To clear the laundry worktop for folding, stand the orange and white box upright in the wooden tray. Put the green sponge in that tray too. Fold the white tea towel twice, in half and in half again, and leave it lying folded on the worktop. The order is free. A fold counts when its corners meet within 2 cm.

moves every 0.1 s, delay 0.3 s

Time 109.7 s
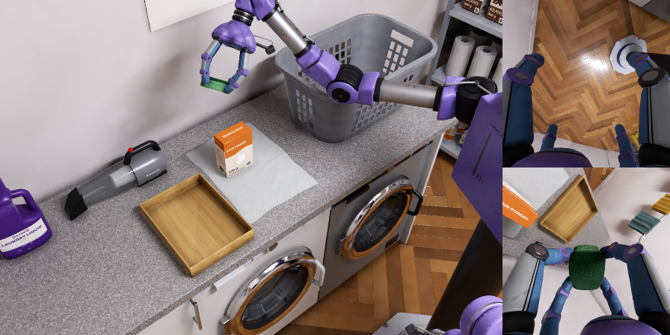C545 R472709542462574445442435451072t500456679i547501680m500547680r453499679 L594751339500600500477500597196t500610679i610500679m500390679r390500679

R490545469510490498500
R491546469509490498500m499495498
R493546469509490498500
R494547469510490498500r504500499
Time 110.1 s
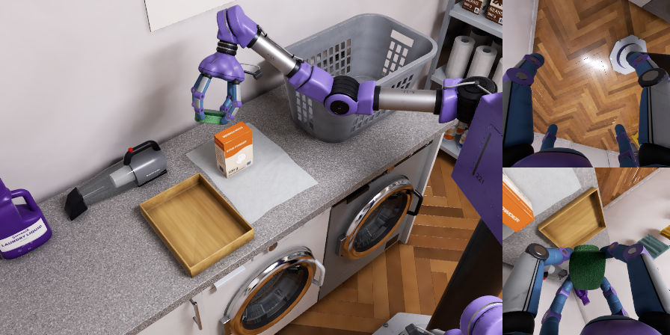C545 R467726531473582449448443436072t500456679i547501680m501547680r453500680 L594751339500600500477500597196t500610679i610500679m500390679r390500679

R495546468510491499500r505500499
R496546468510491499500
R498546469510491499500m500494499
R499547469510491499500
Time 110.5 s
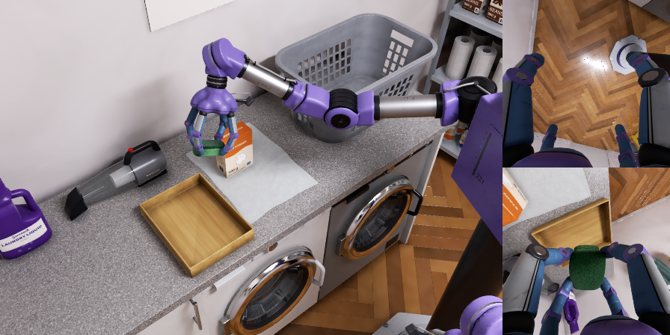C545 R464746518483589457458455422072t500456679i547500680m501547680r453500680 L594751339500600500477500597196t500610679i610500679m500390679r390500679

R499547469510492500500
R500546470510492501500
R501544471511492501500m499495499
R501542473511493502500
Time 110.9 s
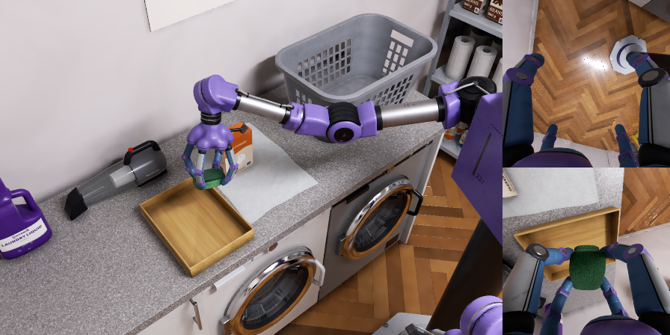C545 R463769503491595470470469410072t500456679i547500680m501548680r453499680 L594751339500600500477500597196t500610679i610500679m500390679r390500679

R501538475510495502500
R501534480510496503500i495500499r504501499
R500527484509497503500
R500519489507498502500
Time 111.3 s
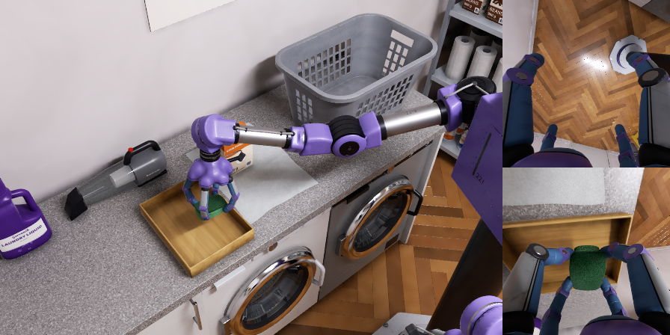C545 R463788492493599484481483403072t500456679i547500680m500548680r453499680 L594751339500600500477500597196t500610679i610500679m500390679r390500679

R500508495
Ri495499499
hold
hold
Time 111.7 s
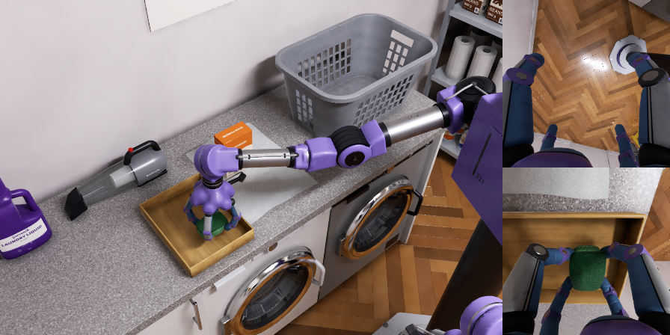C545 R463800485491600496487495401072t500456679i547501680m500548680r453499680 L594751339500600500477500597196t500610679i610500679m500390679r390500679

R500508500
R500517500
R500519500
R500514500
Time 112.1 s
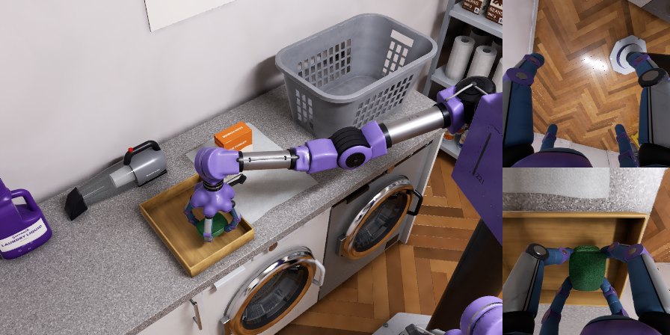C545 R463800485490600497487496401072t500456679i548501680m500548680r453499680 L594751339500600500477500597196t500610679i610500679m500390679r390500679

R500508500
hold
hold
hold
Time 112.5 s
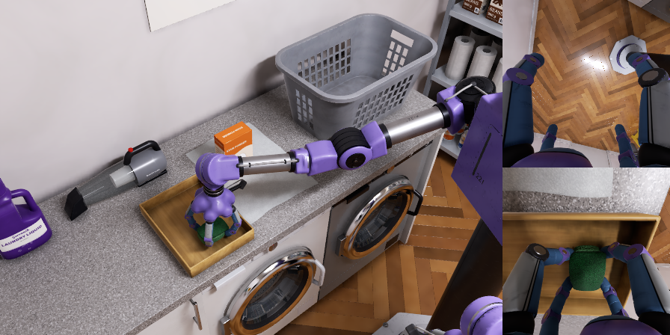C545 R463807485491600497486496401072t500456679i548501680m500548680r453499680 L594751339500600500477500597196t500610679i610500679m500390679r390500679

Rt500501500i497499499m500497499r502501499
Rt500491500i506499499m500506499r493501499
Rt500481499i516499499m500516499r484501499
Rt500480499i517499499m499517499r483500499
Rt500485499i515500499m499514499r486500499
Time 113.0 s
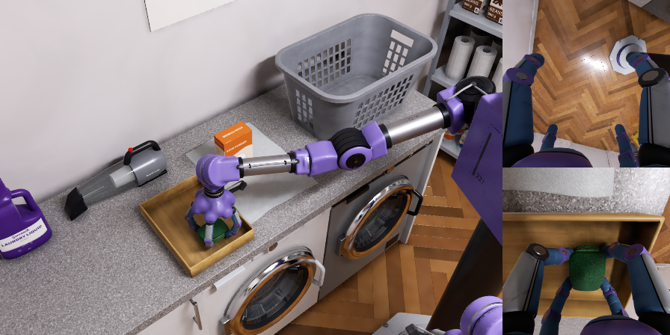C545 R463807485490599497486496401072t500456679i548501680m500548680r453499680 L594751339500600500477500597196t500610679i610500679m500390679r390500679

Rt500494500i507500500m500507500r493500500
Ri502500500m500502500
hold
hold
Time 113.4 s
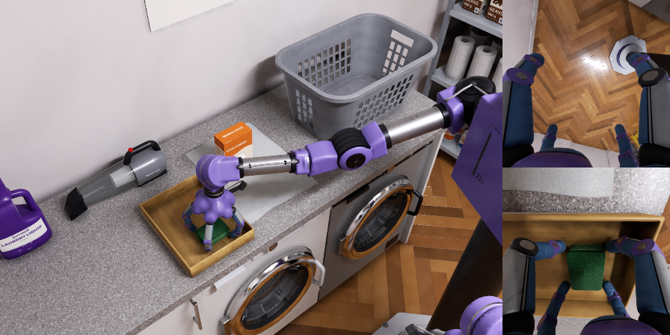C545 R463807485490599497486496401112t500434679i565500679m500565679r435500679 L594751339500600500477500597196t500610679i610500679m500390679r390500679

hold
R500488500t500488500i512500500m500512500r488500500
R499474502
R498463508500499500500
R498460515500498499500
R498459526501497499500
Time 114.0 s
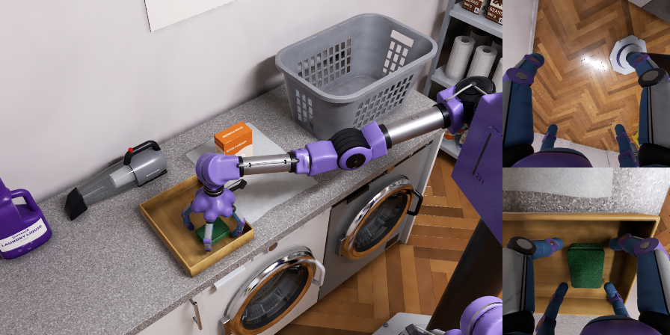C545 R463804485490599497487496401128t500426679i573500679m500573679r427500679 L594751339500600500477500597196t500610679i610500679m500390679r390500679

R498461536502496498500
R499465541504495498500
R500467543505495499500
R501470544505496499500
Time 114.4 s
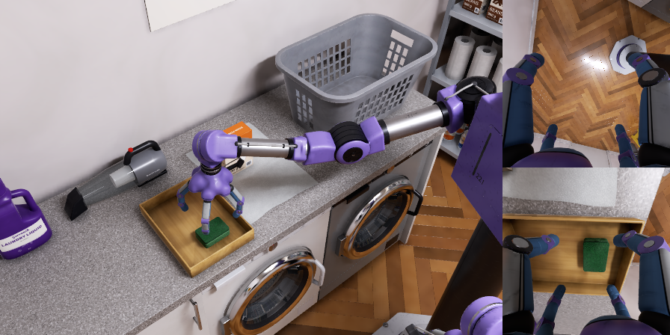C545 R462790491491600497489496401139t500421679i579500679m500579679r421500679 L594751339500600500477500597196t500610679i610500679m500390679r390500679

R502471546506497498500
R505474547506498498500
R507478547507500497500
R510484549508502496500
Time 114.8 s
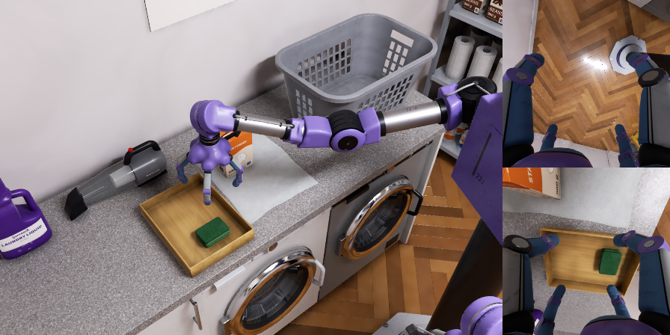C545 R462774512493600504496504400139t500421679i579500679m500579679r420500679 L594751339500600500477500597196t500610679i610500679m500390679r390500679

R513488550508503495500
R516493550508504494500
R517496550509505493500
R518500548509506492500
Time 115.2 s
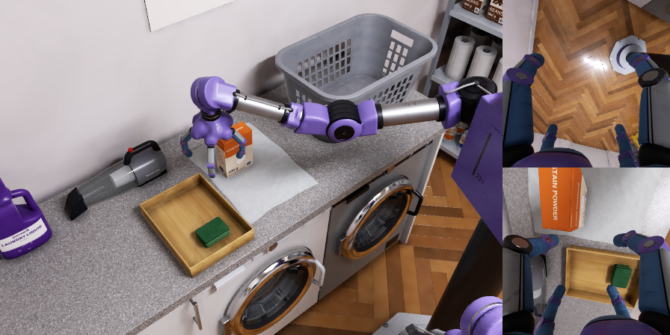C545 R465766530496599513497512401139t500420679i579500679m500579679r420500679 L594751339500600500477500597196t500610679i610500679m500390679r390500679

R519502543508507492500
R517505534506506493500
R513507522504505495500
R507505511502503497500
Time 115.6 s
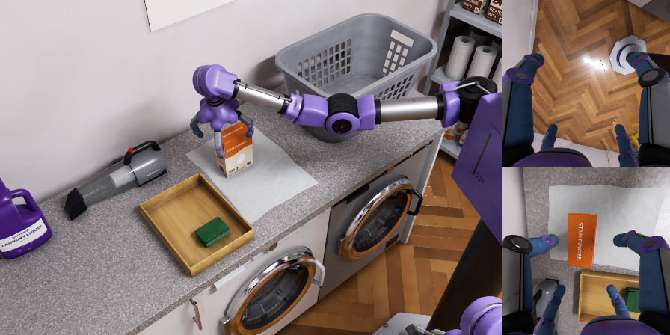C545 R474764554508596525491526404139t500420679i579500679m500579679r420500679 L594751339500600500477500597196t500610679i610500679m500390679r390500679

R502502503
R500500500
hold
R500502500
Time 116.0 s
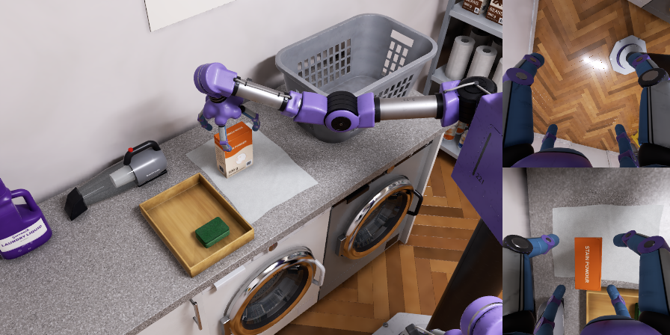C545 R478766562516594529487531406139t500420679i579500679m500579679r420500679 L594751339500600500477500597196t500610679i610500679m500390679r390500679

R500510500
R500519500500499502500
R500525500
R501526500
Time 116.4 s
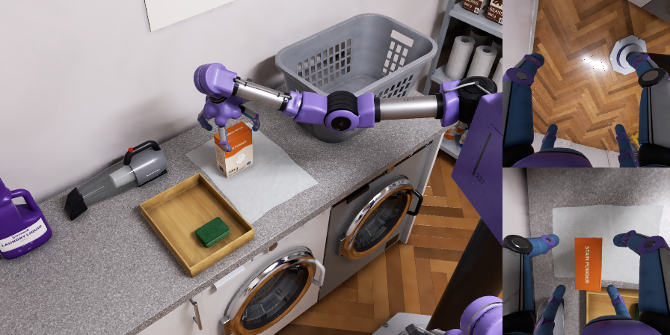C545 R478767562516594529487531406139t500420679i579500679m500579679r420500679 L594751339500600500477500597196t500610679i610500679m500390679r390500679

R501523500
R500521500
R500517500500500501500
R500513500
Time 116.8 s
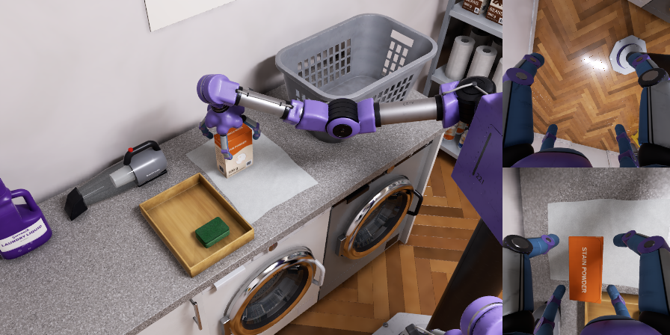C545 R479777562514595529487531406139t500420679i579500679m500579679r420500679 L594751339500600500477500597196t500610679i610500679m500390679r390500679

R500508500
hold
hold
hold
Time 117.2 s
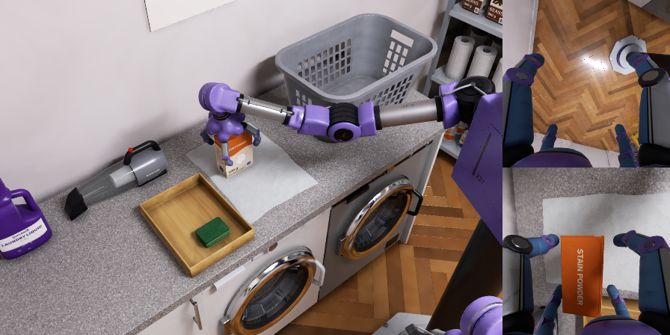C545 R479783562513595529487531406139t500420679i579500679m500579679r420500679 L594751339500600500477500597196t500610679i610500679m500390679r390500679

Rt500506500i496500500m500496500r505500500
hold
Ri495500500m500496500r505500500
Rt500504500i495500500m500495500r505500500
Rt500504500i495500500r505500500
Rt500504500i495500500m500495500r505500500
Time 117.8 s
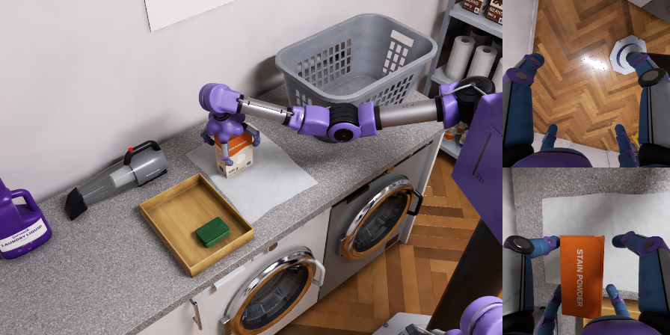C545 R479784562513595529487531406130t500426679i576500679m500576679r425500679 L594751339500600500477500597196t500610679i610500679m500390679r390500679

Rt500504500i495500500m500495500r505500500
Rt500505500i495500500m500495500r505500500
Rt500505500i495500500m500495500r505500500
Rt500505500i495500500m500495500r505500500
Rt500505500i495500500m500495500r505500500
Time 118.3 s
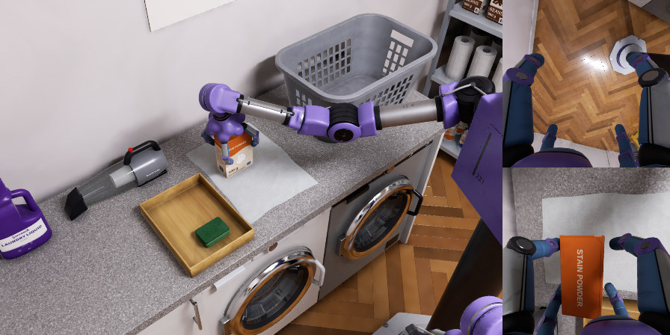C545 R479784562513595529487531406120t500431679i570500679m500571679r430500679 L594751339500600500477500597196t500610679i610500679m500390679r390500679

Rt500505500i495500500m500495500r505500500
Rt500505500i495500500m500495500r505500500
Rt500505500i495500500m500495500r505500500
Rt500505500i494500500m500494500r505500500
